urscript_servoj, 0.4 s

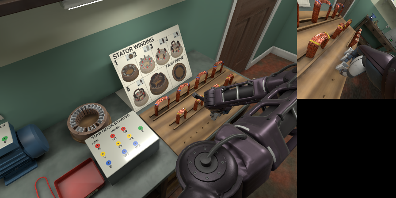R joints 72 124 -120 114 40 -64 130, 65 -584 51, 0 0 -100, -42 -91 0, 14, tips 13 20 105, 13 58 106, 5 36 62, -8 34 55, -18 33 50. Torso joints 671. Base. Camera 106 -46 674, 32 -59 -74, -90 -44 -4
servoj([1.2648, 2.1724, -2.0870, 1.9880, 0.6917, -1.1179, 2.2687])
rq_move(210)
set_thumb([0.013, 0.020, 0.105])
set_index([0.013, 0.058, 0.106])
set_middle([0.005, 0.036, 0.062])
set_ring([-0.008, 0.034, 0.055])
set_little([-0.018, 0.033, 0.050])
set_torso([0.671])
set_base([0.000, 0.000, 0.0000])

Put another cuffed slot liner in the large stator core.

servoj([1.2679, 2.1668, -2.0944, 1.9832, 0.6891, -1.1158, 2.2730])
rq_move(227)
set_thumb([0.013, 0.026, 0.105])
set_index([0.013, 0.052, 0.106])
set_little([-0.018, 0.033, 0.049])
